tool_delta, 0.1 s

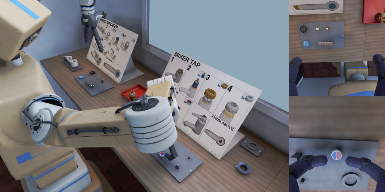R 71 651 478, 0 100 0, -64 0 77, 28, tips 0 -23 130, 0 22 131. L -247 407 929, 0 100 0, 64 0 -77, 126, tips 0 75 146, 0 -74 147. Base. Camera 677, 0 62 79, 100 0 0

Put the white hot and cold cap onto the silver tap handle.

R500501503500500500499t500500500i500500500 L500500500500500500500 B500500500
